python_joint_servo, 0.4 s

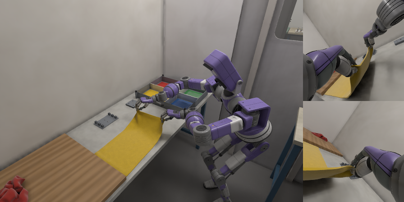R joints 93 63 -69 102 4 -35 77, 684 -285 921, 65 3 -76, 76 4 65, 0, tips 15 43 122, 22 57 125, 5 55 124, -13 52 122. L joints 117 14 -104 121 -1 -88 100, 520 -112 920, 62 -20 -76, -72 23 -65, 0, tips 16 -42 123, 21 -57 125, 4 -55 124, -13 -52 122. Torso joints 333. Base. Camera 791 958 1760, -15 -84 -52, -98 19 -2
right.servo_j([1.632, 1.099, -1.210, 1.773, 0.068, -0.606, 1.343])
right.gripper.move(0.000)
right.move_thumb(0.015, 0.043, 0.122)
right.move_index(0.022, 0.057, 0.125)
right.move_middle(0.005, 0.055, 0.124)
right.move_ring(-0.013, 0.052, 0.122)
left.servo_j([2.036, 0.253, -1.811, 2.104, -0.014, -1.535, 1.741])
left.gripper.move(0.000)
left.move_thumb(0.016, -0.042, 0.123)
left.move_index(0.021, -0.057, 0.125)
left.move_middle(0.004, -0.055, 0.124)
left.move_ring(-0.013, -0.052, 0.122)
torso.move(0.333)
base.move(0.000, 0.000, 0.000)

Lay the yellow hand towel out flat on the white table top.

right.servo_j([1.525, 1.197, -1.184, 1.815, 0.002, -0.538, 1.417])
right.move_thumb(0.017, 0.057, 0.116)
right.move_index(0.021, 0.046, 0.121)
right.move_middle(0.004, 0.052, 0.122)
left.servo_j([1.969, 0.160, -1.840, 2.075, -0.044, -1.586, 1.748])
left.move_thumb(0.017, -0.055, 0.117)
left.move_index(0.020, -0.047, 0.121)
left.move_middle(0.004, -0.052, 0.123)
